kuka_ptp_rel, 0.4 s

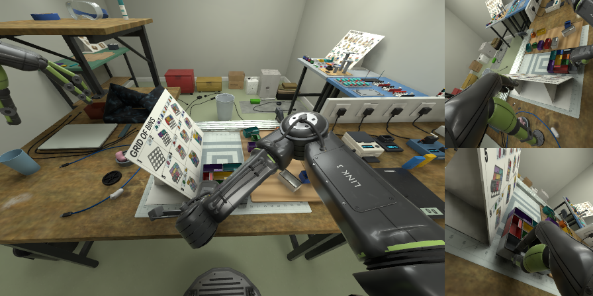R joints 92 -1 -110 124 47 -106 132, 347 37 57, 15 -5 -99, 98 -11 16, 0, tips 15 40 124, 16 52 126, 6 45 65, -10 42 57, -22 41 52. L joints 96 67 -43 96 108 -105 -7, 397 337 387, 0 0 -100, -69 72 0, 96, tips 15 12 123, 21 -106 124, 4 -106 125, -13 -107 122, -28 -104 102. Torso joints 467. Base. Camera 105 0 540, 72 -3 -69, -4 -100 0

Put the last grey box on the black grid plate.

R: PTP_REL {A1 -0.10, A2 -0.10, A3 -2.39, A4 -0.85, A5 -1.98, A6 -0.26, A7 -0.34}
